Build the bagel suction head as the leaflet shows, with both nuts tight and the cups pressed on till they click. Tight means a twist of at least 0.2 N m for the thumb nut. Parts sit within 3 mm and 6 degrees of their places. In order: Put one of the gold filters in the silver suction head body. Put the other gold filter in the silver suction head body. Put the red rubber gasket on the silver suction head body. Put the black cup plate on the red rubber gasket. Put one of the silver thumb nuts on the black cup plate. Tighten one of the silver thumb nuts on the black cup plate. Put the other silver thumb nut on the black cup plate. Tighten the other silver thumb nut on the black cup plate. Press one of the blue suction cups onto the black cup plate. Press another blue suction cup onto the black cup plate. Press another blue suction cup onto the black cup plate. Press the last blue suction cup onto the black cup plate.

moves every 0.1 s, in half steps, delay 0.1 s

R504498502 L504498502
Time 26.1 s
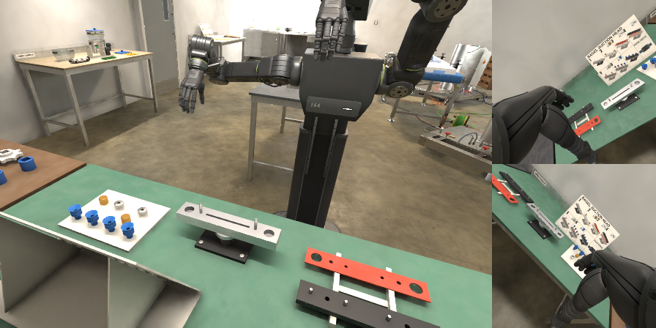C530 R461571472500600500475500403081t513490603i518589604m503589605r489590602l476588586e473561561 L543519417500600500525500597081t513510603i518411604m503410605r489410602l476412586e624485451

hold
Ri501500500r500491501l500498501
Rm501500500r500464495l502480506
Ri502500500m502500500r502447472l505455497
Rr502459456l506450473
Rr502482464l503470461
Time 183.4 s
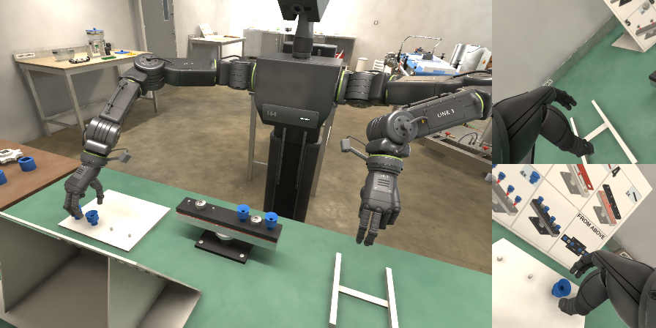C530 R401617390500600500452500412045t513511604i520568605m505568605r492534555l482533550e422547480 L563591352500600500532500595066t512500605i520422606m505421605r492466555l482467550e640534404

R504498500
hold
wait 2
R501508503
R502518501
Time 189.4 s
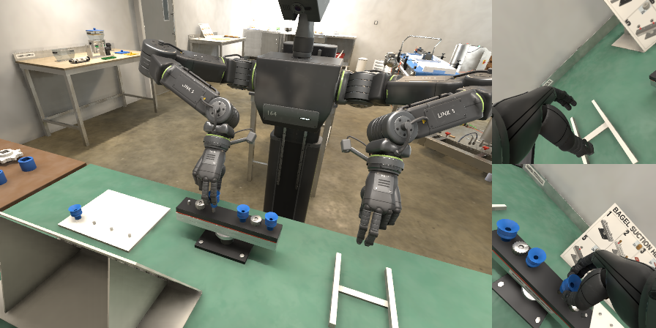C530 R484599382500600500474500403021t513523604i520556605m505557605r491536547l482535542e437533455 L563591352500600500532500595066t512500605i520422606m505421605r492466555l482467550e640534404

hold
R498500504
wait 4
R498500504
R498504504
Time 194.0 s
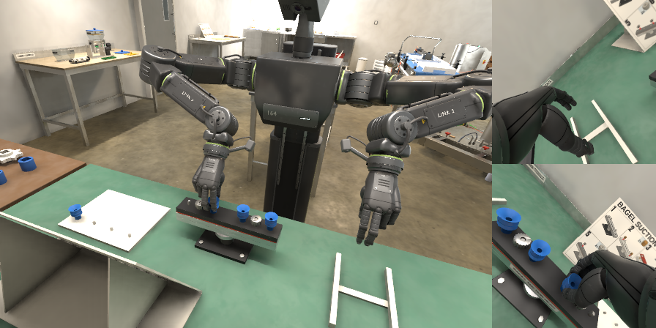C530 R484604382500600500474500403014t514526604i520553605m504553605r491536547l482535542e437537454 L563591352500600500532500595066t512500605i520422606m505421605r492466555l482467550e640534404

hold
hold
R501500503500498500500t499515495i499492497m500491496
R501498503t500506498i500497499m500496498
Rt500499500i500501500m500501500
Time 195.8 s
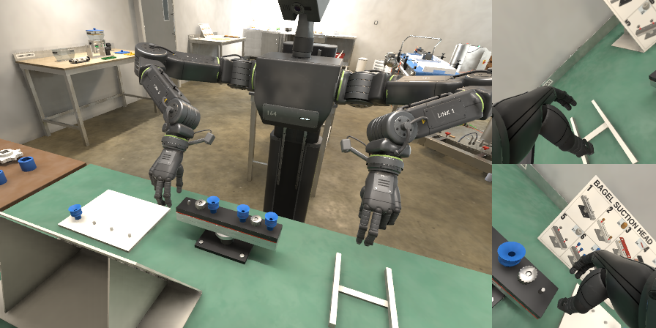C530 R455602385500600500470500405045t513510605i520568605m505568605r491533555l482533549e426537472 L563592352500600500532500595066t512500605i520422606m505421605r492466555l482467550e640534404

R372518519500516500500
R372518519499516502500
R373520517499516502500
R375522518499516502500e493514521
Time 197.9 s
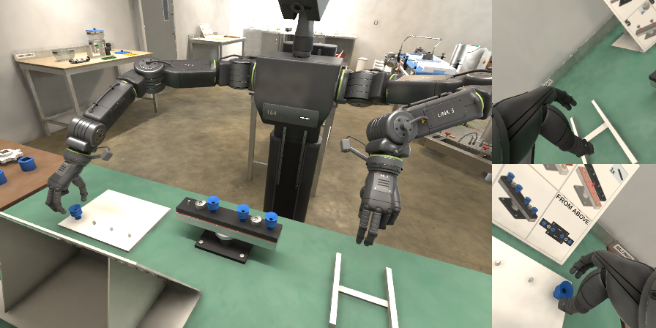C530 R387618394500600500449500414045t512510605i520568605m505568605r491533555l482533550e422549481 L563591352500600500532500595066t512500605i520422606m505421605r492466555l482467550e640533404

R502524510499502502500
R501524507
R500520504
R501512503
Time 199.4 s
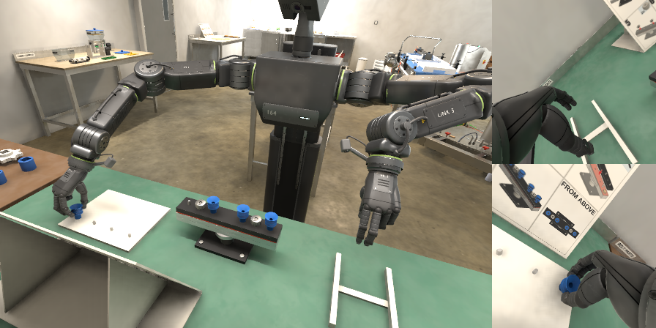C530 R387624395500600500448499415024t512520605i520557606m505557606r491533555l482533550e422552481 L563591352500600500532500595066t512500605i520422606m505421605r492466555l482467550e640533404

Rt503523492i498488497m499489496
Rr500500498l501500498
Ri498486496m500488496r500500498l501501498
R501500503r500500498
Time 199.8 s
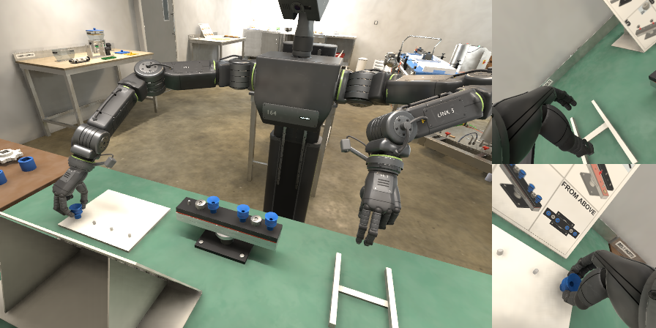C530 R387624395500600500448499415021t513523604i520557605m505557605r491534552l482533547e422552481 L563591352500600500532500595066t512500605i520422606m505421605r492466555l482467550e640533404

Rt502521493r500500498l500500498
hold
R502500505i498487496m500489496r500501498l500500498
hold
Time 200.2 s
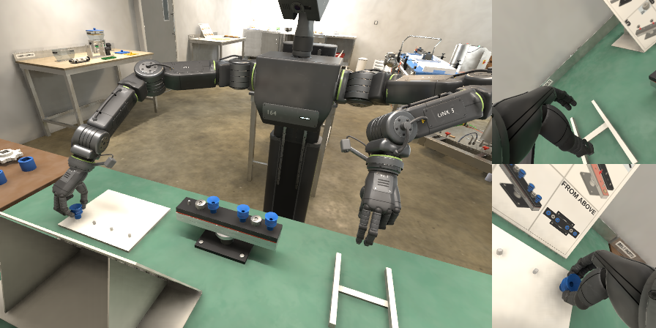C530 R387624395500600500448499415021t513523604i520557605m505556605r491534550l482533545e422552481 L563591352500600500532500595066t512500605i520422606m505421605r492466555l482467550e640533404

hold
R503498503r500501498l500501499
R503486503
R507472503e497484501
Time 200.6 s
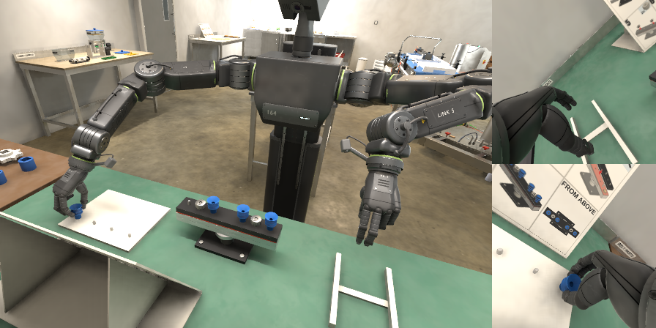C530 R387624396500600499448499415021t513523604i520557605m505556605r492535548l482534543e422552482 L563591352500600500532500595066t512500605i520422606m505421605r492466555l482467550e640533404

R528460501e499474508
R557454498
R587454494500496500500
R607454489503492499500
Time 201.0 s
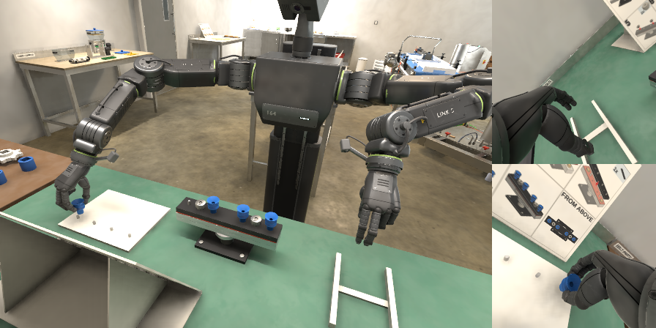C530 R391619396500600499448499415021t513523604i520557605m505556605r492535547l482534543e421548484 L563591352500600500532500595066t512500605i520422606m505421605r492466555l482467550e640533404

R618452488503488499500
R625452488501488498500e502474501
R626454491500486500500
R625458493501486498500
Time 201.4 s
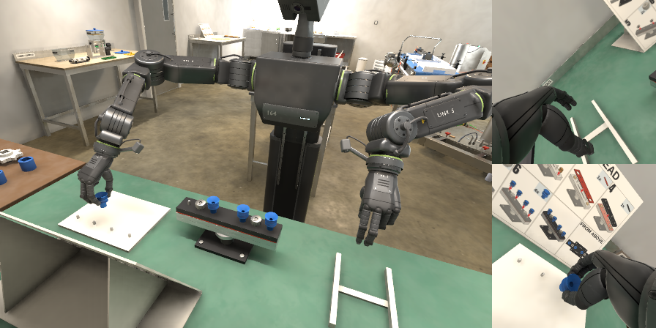C530 R411611393499600500453500412021t513523604i520557605m505556605r492535547l482534543e421544487 L563591352500600500532500595066t512500605i520422606m505421605r492466555l482467550e640533404

R625460493501484498500
R625462493501484498500
R627466494501484498500e511476464
R631468495501486498500e514474456
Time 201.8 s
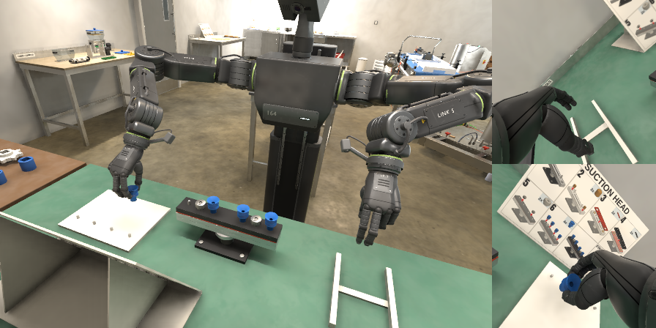C530 R433603392499600500461499408021t513523604i520557605m505556605r492535547l482534543e422541485 L563591352500600500532500595066t512500605i520422606m505421605r492466555l482467550e640534404

R629470493501488498500e520474448
R621474491501490498500e523480442
R603484492e524484445
R583492494
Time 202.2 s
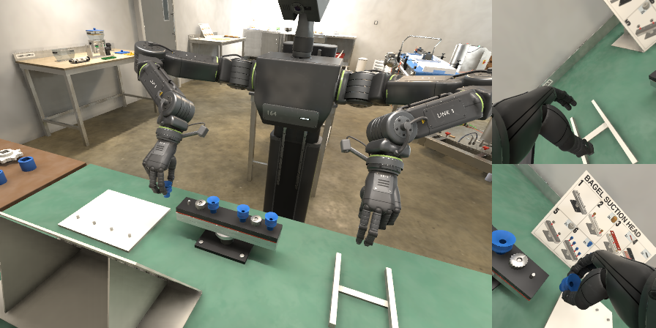C530 R458598390500600500468500405021t513523604i520557605m505556605r492535547l482534543e426535474 L563591352500600500532500595066t512500605i520422606m505421605r492466555l482467550e640533404

R555504498
R533508499
R515508500
hold
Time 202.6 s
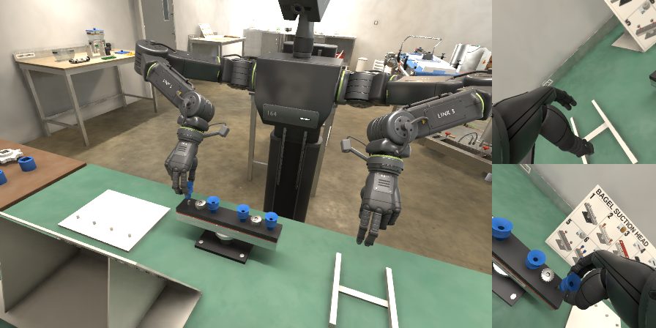C530 R467598389500600500469500405021t513523604i520557605m505556605r492535547l482534543e428535469 L563591352500600500532500595066t512500605i520422606m505421605r492466555l482467550e640534404

hold
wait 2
R497500501
R494502498
R494506498
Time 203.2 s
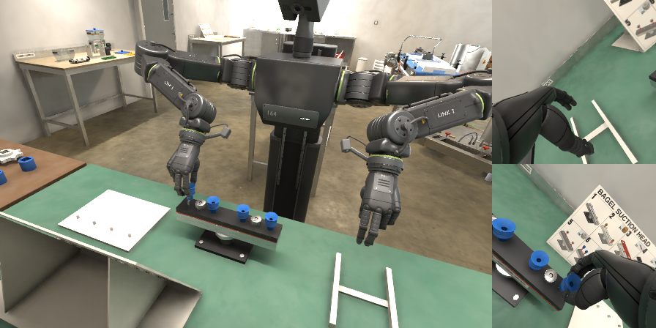C530 R468599389500600500469500405021t513523604i520557605m505556605r492535547l482534543e428535469 L563591352500600500532500595066t512500605i520422606m505421605r492466555l482467550e640534404

R498508499
R500508500
R502508501t501521493r500501499l500501500
R502510501
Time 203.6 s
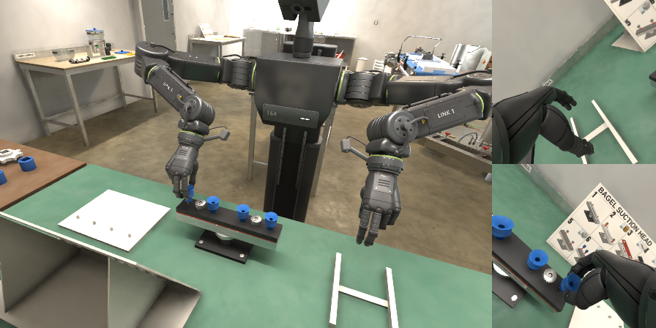C530 R467600389500600500469500405021t513523604i520557605m505556605r492535547l482534543e428536468 L563591352500600500532500595066t512500605i520422606m505421605r492466555l482467550e640534404

R501510503t503522492i498487497m500489496
R499510502m500489496
R499512502
R501512503i498489496
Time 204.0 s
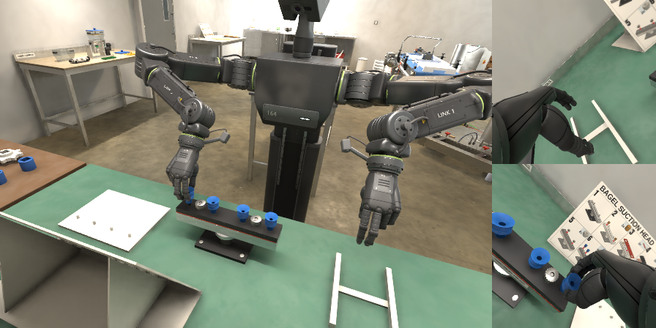C530 R467602388500600500469500405015t512526604i520554605m505554605r492536546l482535543e428537468 L563591352500600500532500595066t512500605i520422606m505421605r492466555l482467550e640534404

R503510503
R503510503t502519493m499491495
R501510503t502518494i499490497m499491496
hold
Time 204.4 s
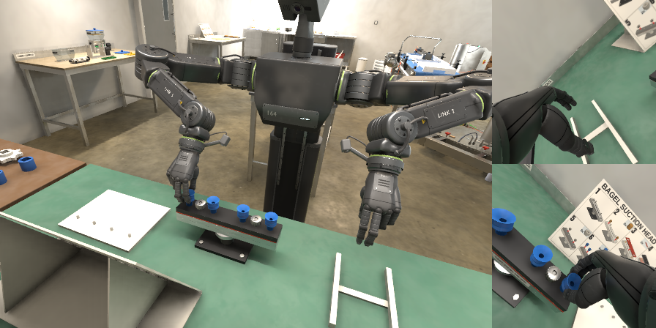C530 R467604388500600500469500405015t512526604i520554605m505553605r492536546l482535543e428538468 L563591352500600500532500595066t512500605i520422606m505421605r492466555l482467550e640534404

R499500502t503520492
hold
hold
R502500501
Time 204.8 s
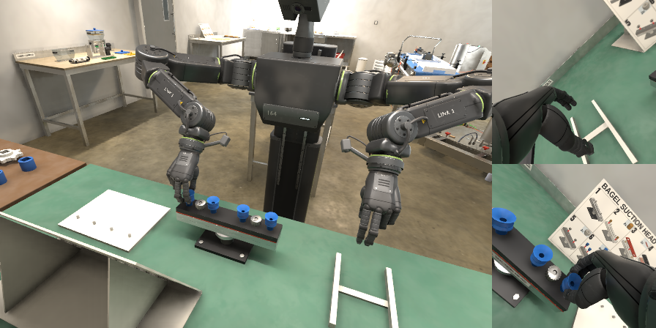C530 R467604389500600500469500405014t512526603i520553605m505553605r492536546l482535543e428538467 L563591352500600500532500595066t512500605i520422606m505421605r492466555l482467550e640534404

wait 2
Rt503518494
R501498503t501508498i499496499m500496499
R500496500t500499500i500501500m500501500
Ri500501500
R499494502t500499500i500502500m500502500
R498492504t500499500i500502500m500502500
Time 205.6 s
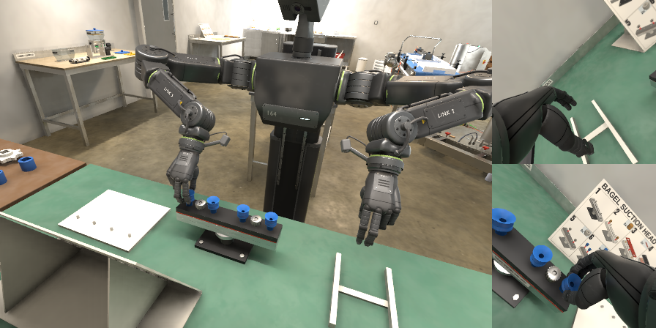C530 R467604388500600500469500405018t512524604i520555605m505554605r492536546l482535543e428538467 L563591352500600500532500595066t512500605i520422606m505421605r492466555l482467550e640534404

R495484507t500497500i500504500m500504500
R490476509t501490500i500509500m500509500r500499504l500499503
R477462514499502502500t501484500i500514500m500514500r500497505l500499504
R463450519499504502500t500488500i499513499r500498506l500499504
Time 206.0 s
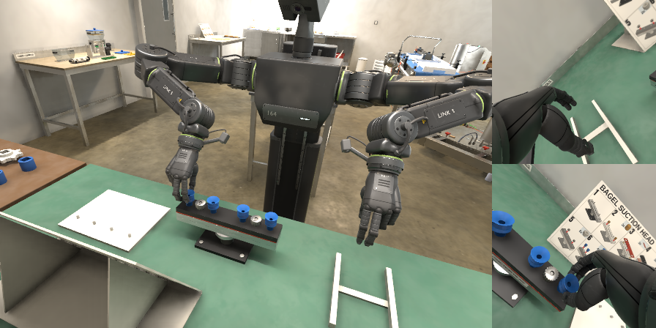C530 R467602389500600500469500405028t512519604i521561606m505560605r492536547l482535544e428537469 L563591352500600500532500595066t512500605i520422606m505421605r492466555l482467550e640534404

R449436522500506500500t500494500i499506500r500499505l500499503
R441428520500508500500i500501500l500499503
R444430519500508500500r500500502e488478547
R452438516500506500500i500499500e492480538
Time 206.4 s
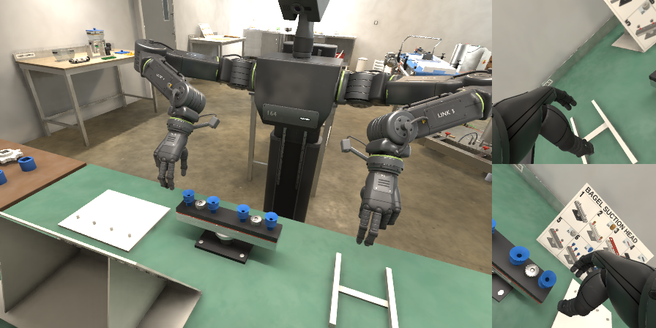C530 R459591392500600500466500406051t512508604i520572605m505571605r492534554l482533548e425534477 L563591352500600500532500595066t512500605i520422606m505421605r492466555l482467550e640534404

R466452514500504500500r500500501
R478468510
R489482506
hold
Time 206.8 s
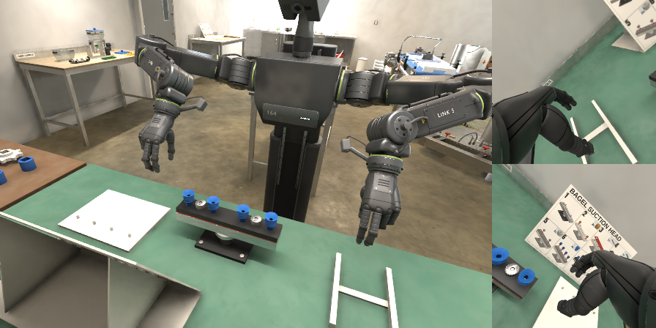C530 R451582394500600500463500407050t513508604i520571605m505571605r492534555l482533550e424532483 L563591352500600500532500595066t512500605i520422606m505421605r492466555l482467550e640533404

hold
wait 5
R504498502
hold
hold
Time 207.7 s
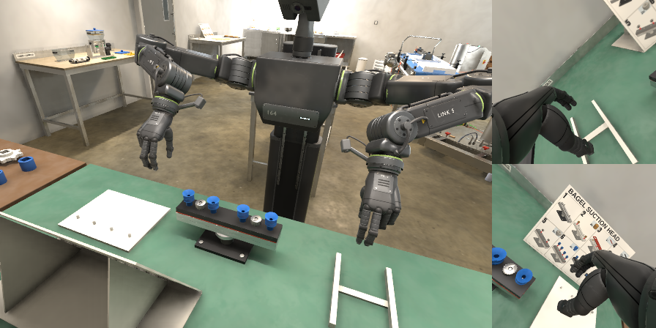C530 R451581394500600500463500407050t513508604i520571605m505571605r492534555l482533550e424532484 L563591352500600500532500595066t512500605i520422606m505421605r492466555l482467550e640533404

hold
R499500502
hold
hold
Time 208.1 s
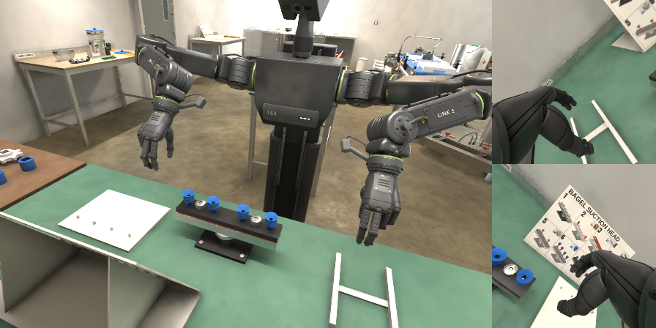C530 R451581394500600500463500407050t513508604i520571605m505571605r492534555l482533550e424531483 L563591352500600500532500595066t512500605i520422606m505421605r492466555l482467550e640533404

hold
hold
hold
hold
